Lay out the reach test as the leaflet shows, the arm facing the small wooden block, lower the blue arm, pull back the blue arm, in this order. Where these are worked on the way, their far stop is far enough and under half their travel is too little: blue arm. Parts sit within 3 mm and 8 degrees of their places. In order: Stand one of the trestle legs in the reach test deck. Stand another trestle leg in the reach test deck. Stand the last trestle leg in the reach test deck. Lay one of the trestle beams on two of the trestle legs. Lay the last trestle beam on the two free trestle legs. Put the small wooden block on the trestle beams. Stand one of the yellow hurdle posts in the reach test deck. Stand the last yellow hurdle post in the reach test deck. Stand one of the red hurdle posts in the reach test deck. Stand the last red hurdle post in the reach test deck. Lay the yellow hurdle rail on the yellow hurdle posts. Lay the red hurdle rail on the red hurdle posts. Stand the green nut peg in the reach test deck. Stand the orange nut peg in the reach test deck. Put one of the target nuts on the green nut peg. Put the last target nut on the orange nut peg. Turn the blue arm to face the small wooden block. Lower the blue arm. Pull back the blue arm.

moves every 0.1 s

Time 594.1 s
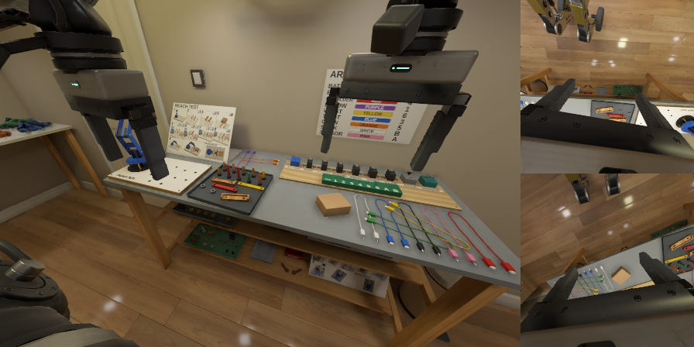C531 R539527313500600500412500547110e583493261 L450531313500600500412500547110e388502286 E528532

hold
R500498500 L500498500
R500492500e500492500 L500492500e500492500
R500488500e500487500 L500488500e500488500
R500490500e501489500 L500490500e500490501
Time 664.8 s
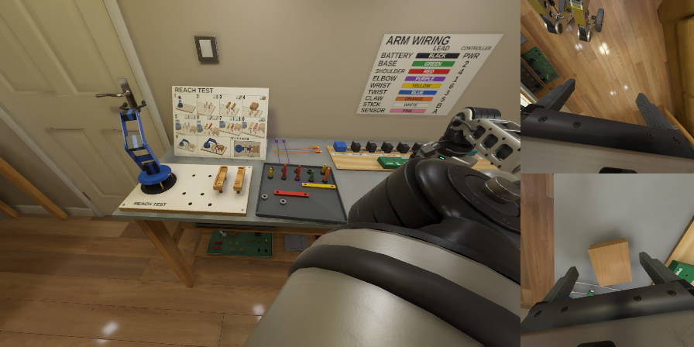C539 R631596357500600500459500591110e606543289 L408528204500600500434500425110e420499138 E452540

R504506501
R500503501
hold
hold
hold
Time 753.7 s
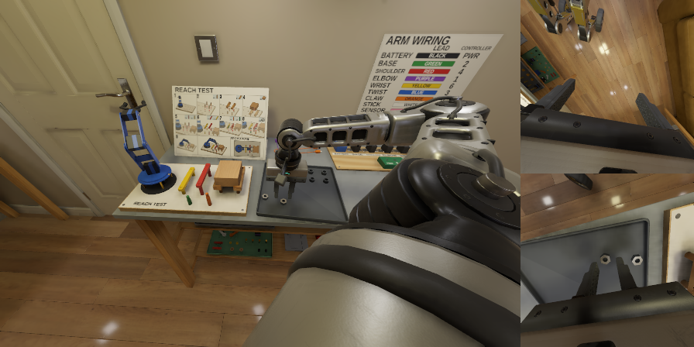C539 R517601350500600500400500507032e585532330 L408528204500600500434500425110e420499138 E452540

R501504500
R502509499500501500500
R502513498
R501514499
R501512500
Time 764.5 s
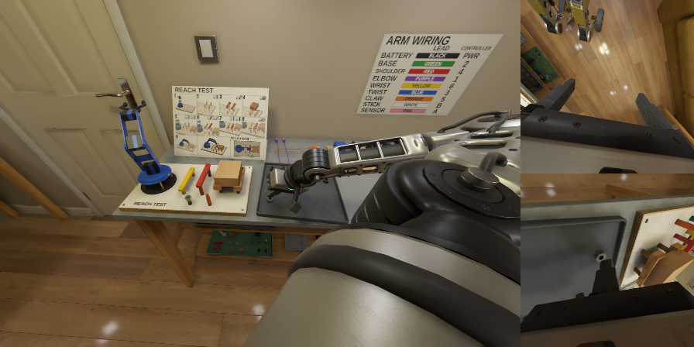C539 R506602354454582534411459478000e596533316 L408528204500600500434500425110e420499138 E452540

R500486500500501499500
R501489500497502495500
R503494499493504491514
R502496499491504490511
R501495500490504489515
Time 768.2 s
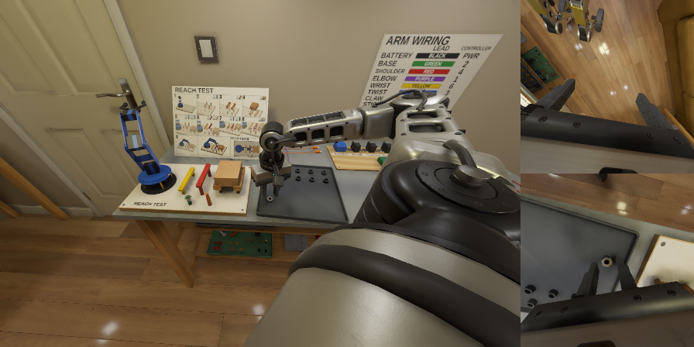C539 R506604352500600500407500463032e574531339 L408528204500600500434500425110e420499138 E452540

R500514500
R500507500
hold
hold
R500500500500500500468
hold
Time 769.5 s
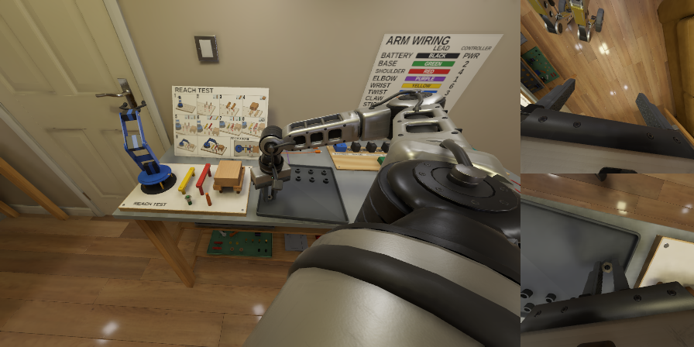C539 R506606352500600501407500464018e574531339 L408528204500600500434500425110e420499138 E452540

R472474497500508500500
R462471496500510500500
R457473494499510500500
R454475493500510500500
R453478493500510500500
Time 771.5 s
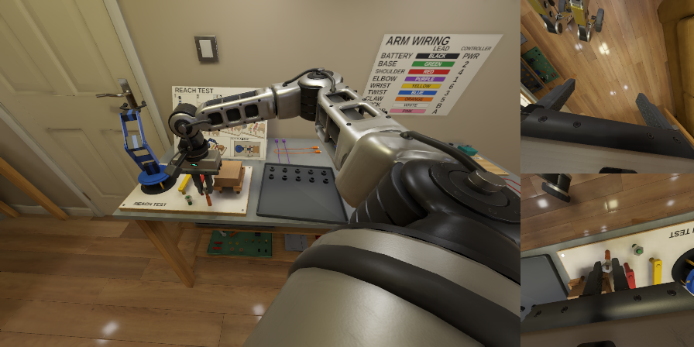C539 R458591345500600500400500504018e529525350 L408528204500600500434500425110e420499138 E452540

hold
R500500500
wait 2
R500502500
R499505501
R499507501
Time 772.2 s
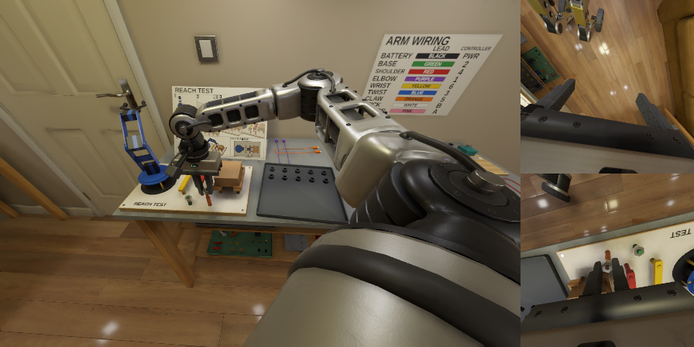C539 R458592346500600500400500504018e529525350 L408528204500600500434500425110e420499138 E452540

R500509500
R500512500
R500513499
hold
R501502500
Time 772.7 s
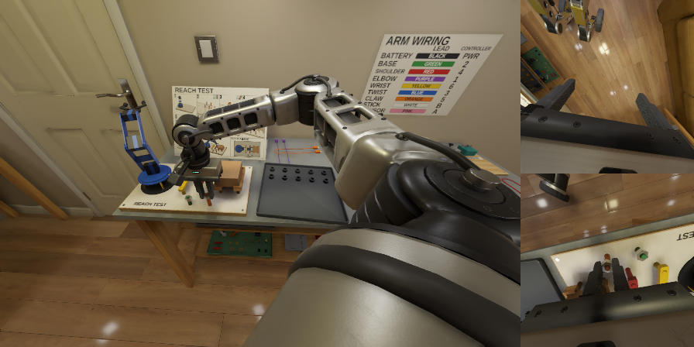C539 R458597345500600500400500504018e528527350 L408528204500600500434500425110e420499138 E452540

hold
hold
R500501500500500499521
hold
hold
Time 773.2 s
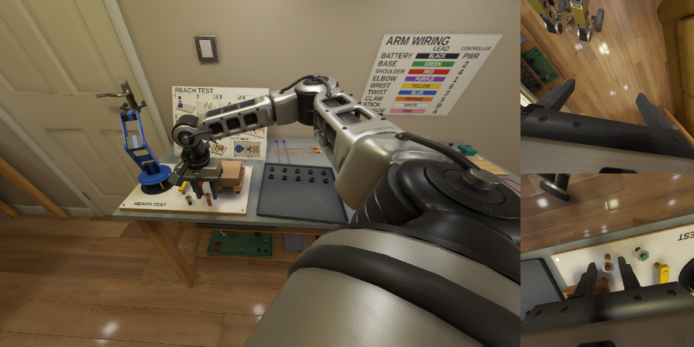C539 R458597346501600500400501504039e528527350 L408528204500600500434500425110e420499138 E452540

hold
R500499499
R500493499
R500485500
R500474506502498500500
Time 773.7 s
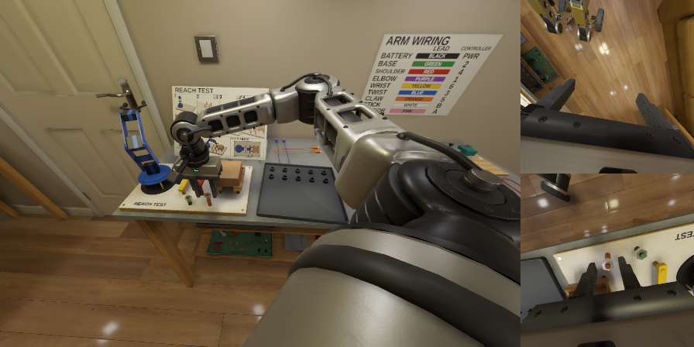C539 R458594345501600500400501504039e529526350 L408528204500600500434500425110e420499138 E452540

R500465512504496500516
R500459516505495500500
R500456518505495500524
R499454520505495500500
R498454521505495500513e498479496
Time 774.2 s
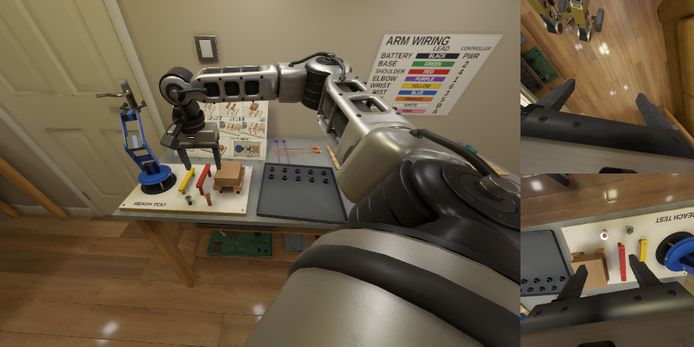C539 R458572354500600509400500496075e530518350 L408528204500600500434500425110e420499138 E452540

R498454521505495500500
R499454521505495500500
R498456520505495500500
R496460519505495500500
R496467518504496501500
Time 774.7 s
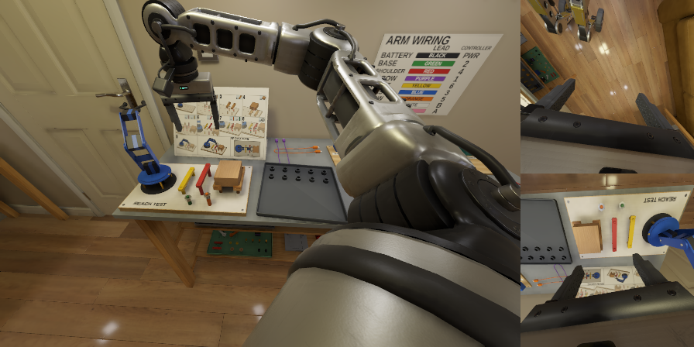C539 R457547365498598517401500486088e528508347 L408528204500600500434500425110e420499138 E452540

R497476517504497501500
R499487511
hold
hold
hold
hold
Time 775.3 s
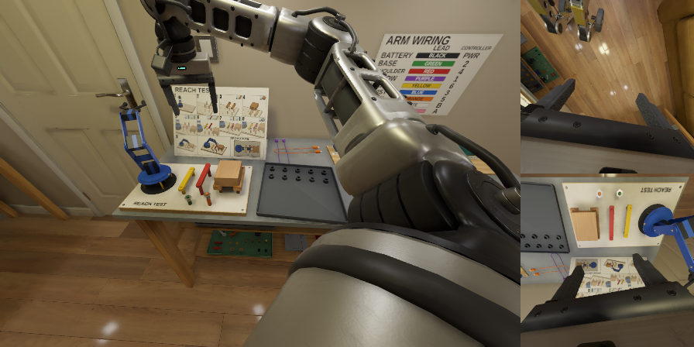C539 R456540370497598521401500483088e526505346 L408528204500600500434500425110e420499138 E452540

B501500501
B508500511
B522501528
R497501501 B537501545
R495502501 L497501501 B545502554
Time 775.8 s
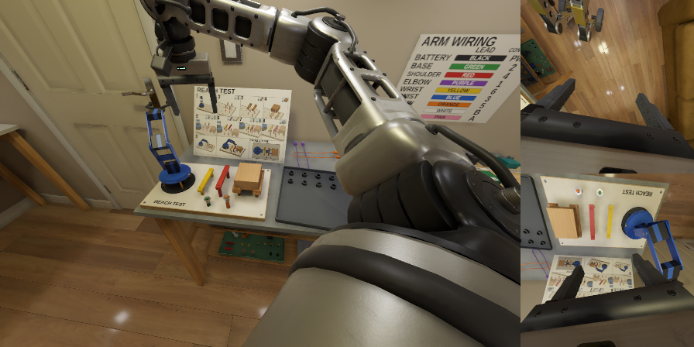C539 R455540370496598521401500483088e531505344 L408528204500600500434500425110e420499138 E452540

L499501500 B545502554
B537502546
B524501530
hold
R504498500 L502499500
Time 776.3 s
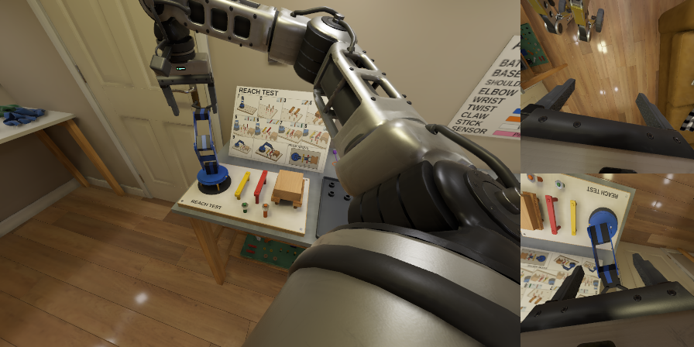C539 R456541370497598521401501484088e526505346 L408528204500600500434500425110e420499138 E452540

hold
hold
hold
hold
hold
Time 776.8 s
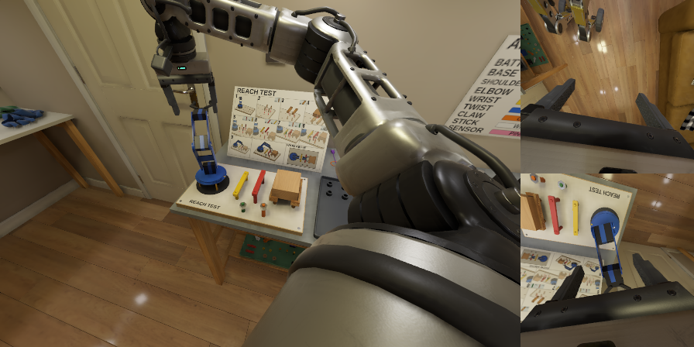C539 R456540370497598521401500483088e526505346 L408528204500600500434500425110e420499138 E452540

hold
R498517506500500500482
R496533512500499500500
R496537511
R498531505
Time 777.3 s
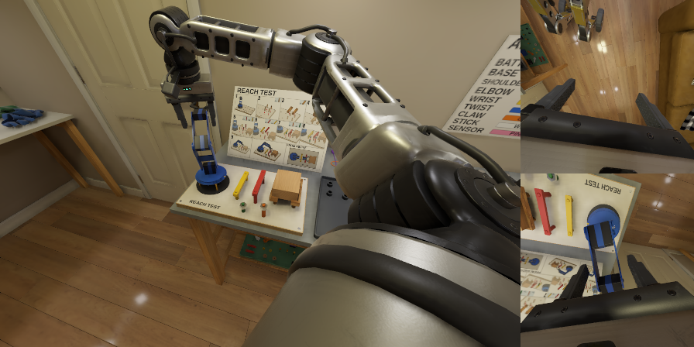C539 R454553374497598521402500483070e526510347 L408528204500600500434500425110e420499138 E452540

R499523501
R499516501
R499508500
hold
hold
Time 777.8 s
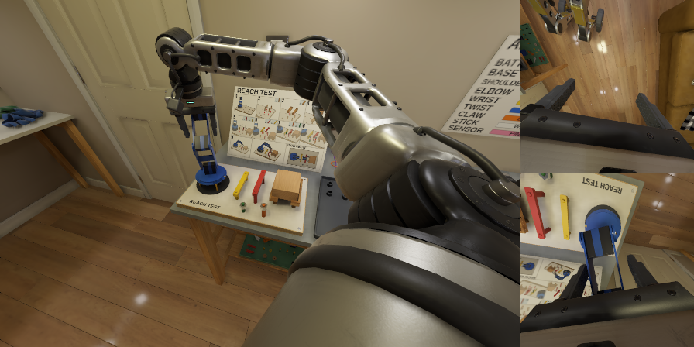C539 R454559374496598521402500483070e526513348 L408528204500600500434500425110e420499138 E452540

R500500500500500500460
R500500500500500500460
R500500500500500500460
R497499499500499501490
R497499499500499501490
R497499499500500501490
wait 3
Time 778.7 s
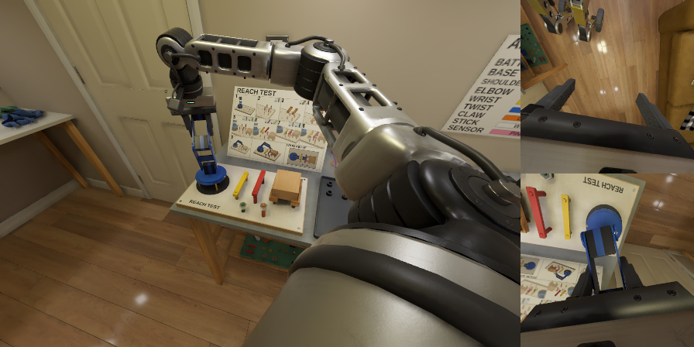C539 R455559374497598521402501483044e526513348 L408528204500600500434500425110e420499138 E452540

hold
R498500500500504501500
R499500500500508501500
R499500499500514501500
R500500499500518501500
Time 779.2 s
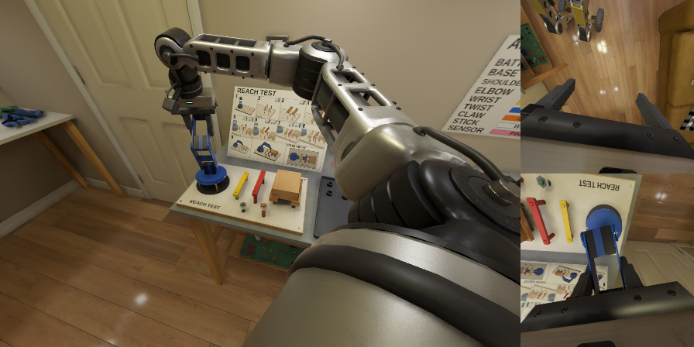C539 R455559374500598521400500497044e526513348 L408528204500600500434500425110e420499138 E452540

R500500499500519500500
R500500499500520500500
R500500499500520500500
R500499499500520500500
R500499499500520500500
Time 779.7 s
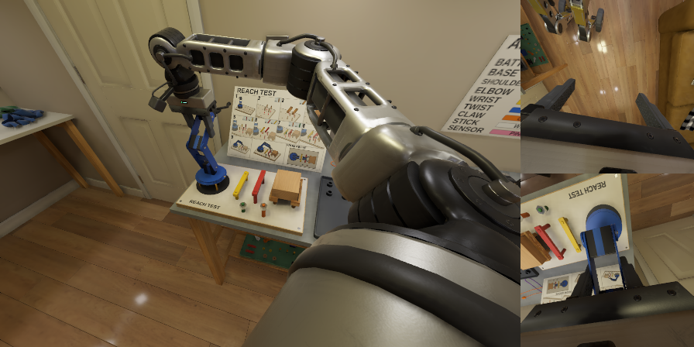C539 R456559374507598520406500533044e523513348 L408528204500600500434500425110e420499138 E452540

R500499499500520500500
R500499498500519500500e493497498
R500500498500519500500
R500500498500520500500
R501500498500520500500
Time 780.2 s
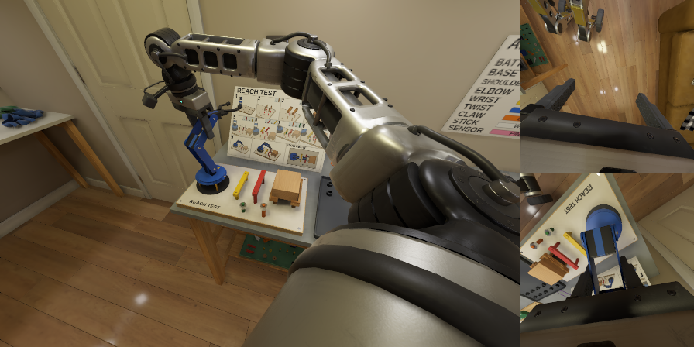C539 R457559373514598516423500564044e520512347 L408528204500600500434500425110e420499138 E452540

R501500498500520500500
R501500498500520500500
R501500497500520500500
R501500497500520500500
R501500497500519500500
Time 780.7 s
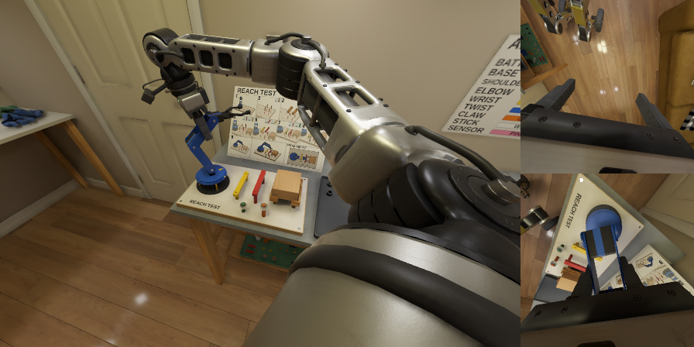C539 R458559373518598511448500585044e517512346 L408528204500600500434500425110e420499138 E452540

R501500497500519500500
R501500497500520500500
R500500497500520500500
R500500497500519500500
R500501497500519500500e498497498
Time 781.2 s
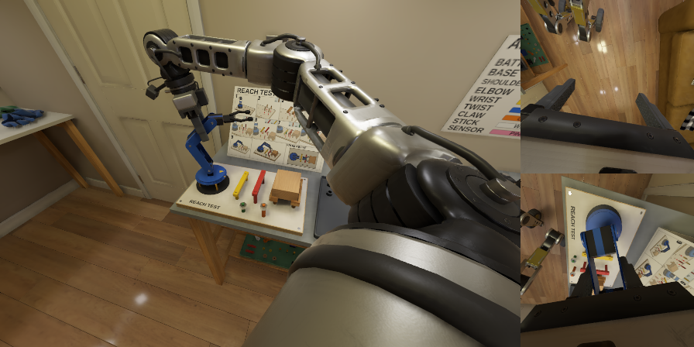C539 R458559372521598503484500599044e515513346 L408528204500600500434500425110e420499138 E452540

R500500497500519500500
R500500497500519500500
R500500497501520500500
R499500497501519500500
R499500498501515500500
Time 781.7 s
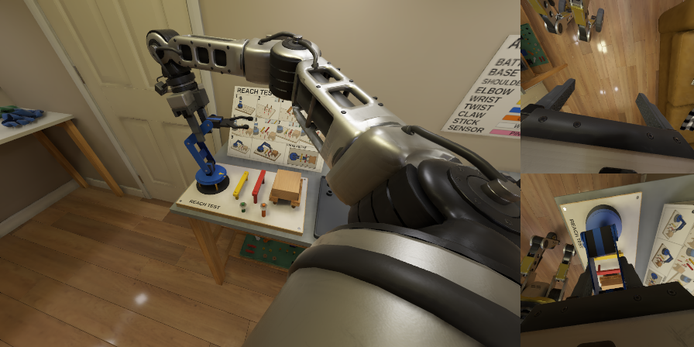C539 R458559370521598496519500598044e513512345 L408528204500600500434500425110e420499138 E452540

R499500499501511500500
R499500499501506500500
hold
hold
R501501500501500503500
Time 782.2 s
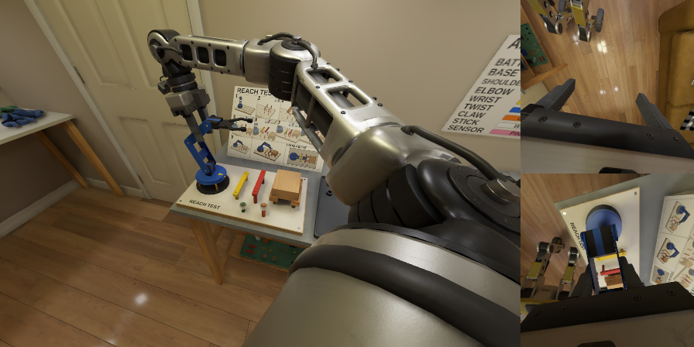C539 R458559370520598494526500596044e513512346 L408528204500600500434500425110e420499138 E452540

R504501500502500507500
R509502499504500511500
R512503498504500515500
R513504498505500516500
R514505497504500515500
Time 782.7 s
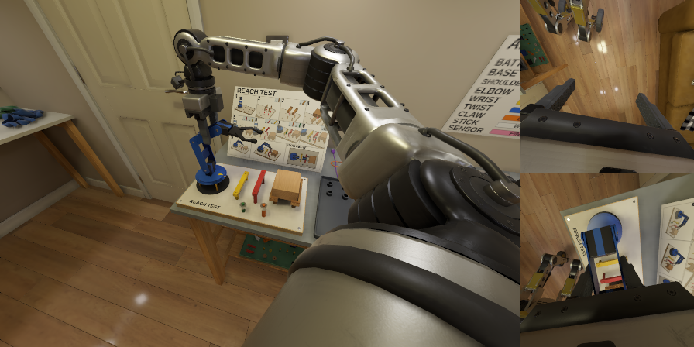C539 R464560369498600501527499596044e531514349 L408528204500600500434500425110e420499138 E452540

R514506497504500515500
R514507497504500515500
R513508497504500514500
R513508497503500514500
R513510496503499514500
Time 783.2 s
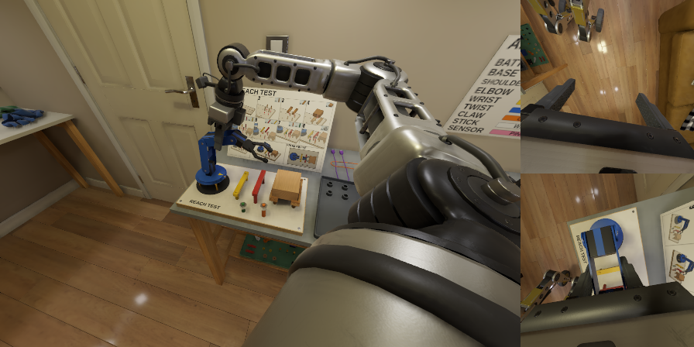C539 R470564367470595509527499596044e555521347 L408528204500600500434500425110e420499138 E452540

R512511496503499514500
R511511497503500513500
R510512497503500513500
R510512497503499513500
R509513497503499512500
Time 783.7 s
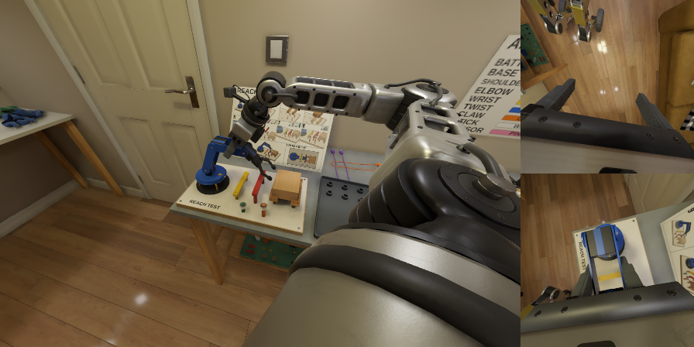C539 R476569365445582516527499596044e574528339 L408528204500600500434500425110e420499138 E452540

R507511498502499510500
R505508498502499507500
R502505498
hold
hold
R499502500499499497500
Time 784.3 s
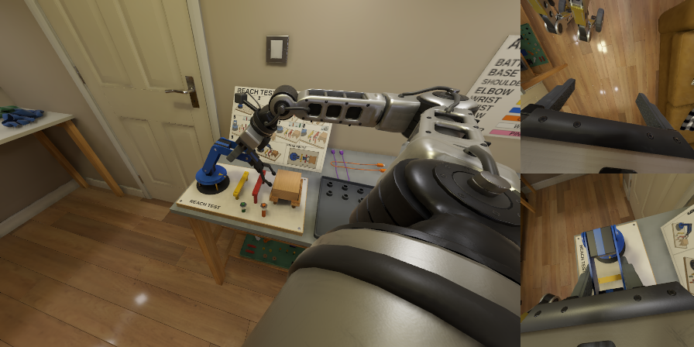C539 R477571365438576518527499596044e581530334 L408528204500600500434500425110e420499138 E452540

R497499500498499493500
R493494501496499488500
R490490502496499484500
R488488503496499483500
R488488503496499484500
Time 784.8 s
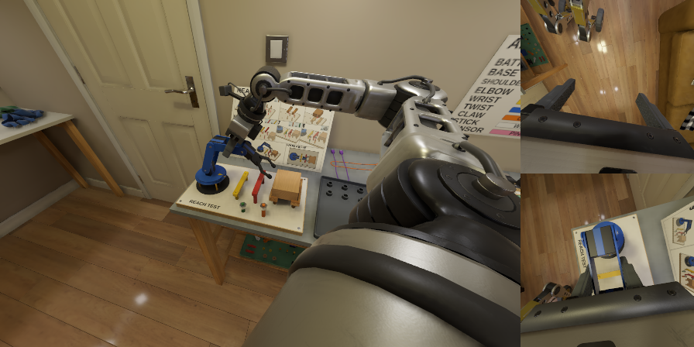C539 R474567366454588513527500596044e569527342 L408528204500600500434500425110e420499138 E452540

R487489503496500485500e462483516
R486490503496500485500
R486491504496500485500
R486491504497500485500
R486492504497500486500
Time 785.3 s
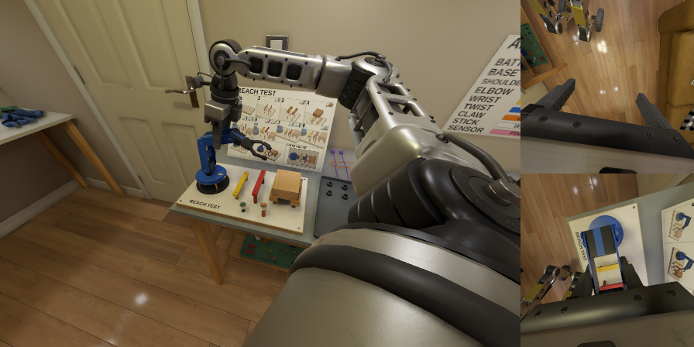C539 R468562367481598505527500596044e548518348 L408528204500600500434500425110e420499138 E452540

R486492504497500486500
R486493504497500485500
R485494504497500485500
R484496503497500485500
R484497503497500486500
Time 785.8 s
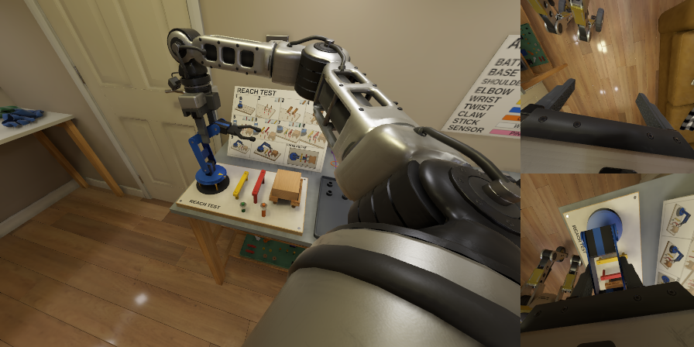C539 R461559369509600497527500596044e524513348 L408528204500600500434500425110e420499138 E452540

R486499503498500488500
R489500502499500492500
R493500501500500496500
hold
R496501500
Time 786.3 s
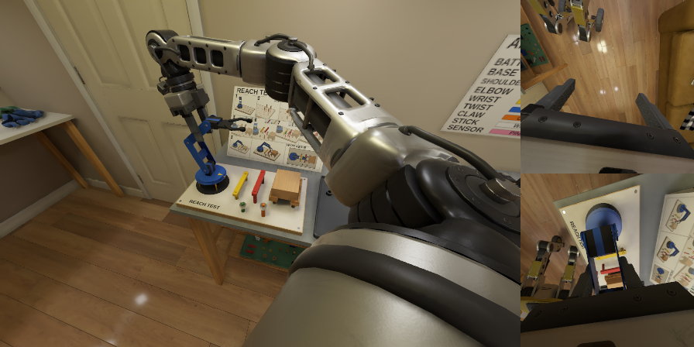C539 R458559370522597494527500596044e511513345 L408528204500600500434500425110e420499138 E452540

hold
hold
R496501500501500499533
hold
hold
R500498500500500500500
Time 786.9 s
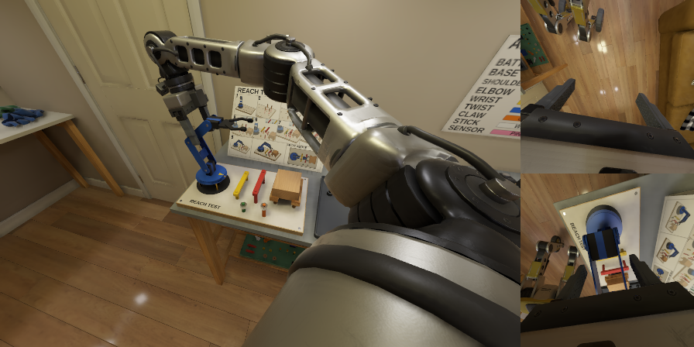C539 R457559370523597494527500596077e511513345 L408528204500600500434500425110e420499138 E452540

R500493500
R500485499
R500474500501500502500e501483496
R499465501502500506500e507476495
R498460501502500509512
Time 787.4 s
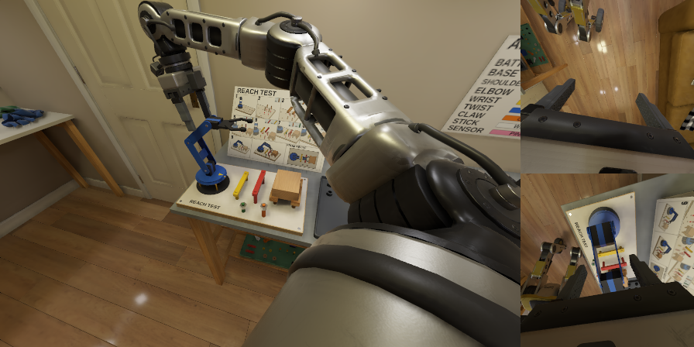C539 R457549370518598495527499596077e512506343 L408528204500600500434500425110e420499138 E452540

R497458502503500510500
R496455502503500510521
R497453500503500510500
R499463499502500507500
R500483499
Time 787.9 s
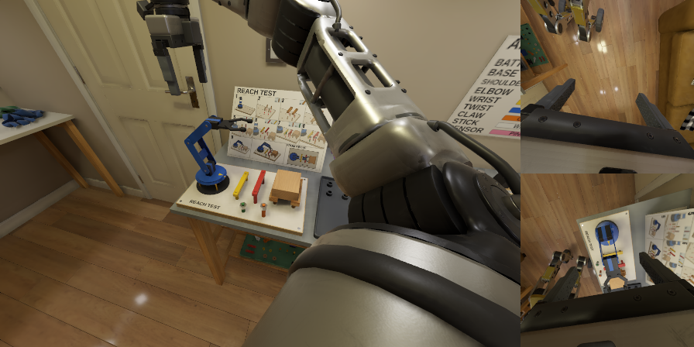C539 R456525371500600501527499596110e515497341 L408528204500600500434500425110e420499138 E452540

R500497500500500501500
hold
hold
hold
hold
